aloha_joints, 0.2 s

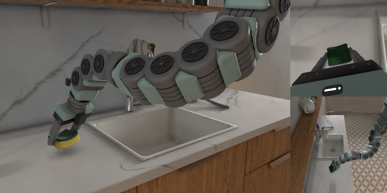R joints -8 2 -24 24 -40 -22 -17, 631 266 237, 53 19 -82, 33 -94 -1, 76. Torso joints 479. Base. Camera -191 507 569, 79 -56 -24, -58 -82 -1
[-0.134, 0.041, -0.427, 0.416, -0.690, -0.392, -0.293, 0.69, 0.479, 0.000, 0.000, 0.000]

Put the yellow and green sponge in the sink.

[-0.094, 0.023, -0.415, 0.448, -0.651, -0.408, -0.341, 0.68, 0.479, 0.000, 0.000, 0.000]
